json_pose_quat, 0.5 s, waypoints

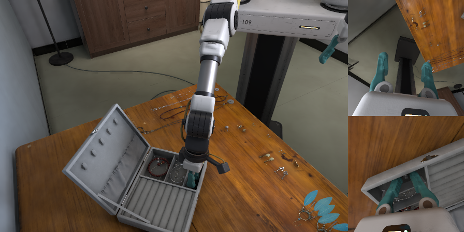R 637 -178 729, 20 -2 -98, 97 -10 20, 17. L 402 134 1033, 0 0 -100, 0 -100 0, 72. Camera 1028 -94 1357, -69 -24 -68, -30 95 -3
{"right": {"position": [0.637, -0.178, 0.729], "rotation": [0.074, 0.737, 0.668, 0.069], "gripper": 0.017}, "left": {"position": [0.402, 0.134, 1.033], "rotation": [0.001, -1.000, 0.000, 0.001], "gripper": 0.072}}

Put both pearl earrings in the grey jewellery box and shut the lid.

{"right": {"position": [0.621, -0.174, 0.779], "rotation": [0.075, 0.737, 0.669, 0.070], "gripper": 0.028}, "left": {"position": [0.401, 0.135, 1.033], "rotation": [0.001, -1.000, 0.000, 0.000]}}
